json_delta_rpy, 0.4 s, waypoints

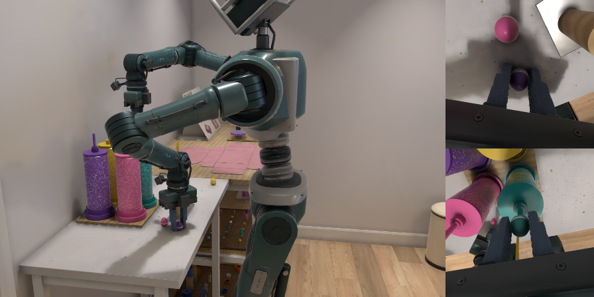R 446 -50 293, 1 1 -100, -2 -100 -1, 23. L 271 103 13, 1 1 -100, -70 -71 -1, 23. Base. Camera -74 1303 587, 16 -95 -25, -99 -17 0

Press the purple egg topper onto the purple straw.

{"right": {"position": {"x": 0.1, "y": 0.0, "z": 0.0}, "grip": 0.33}, "left": {"position": {"x": 0.0, "y": 0.1, "z": 0.2}, "grip": 0.10}, "base": {"forward": -0.2, "left": 0.0, "turn_left": 0.0}}
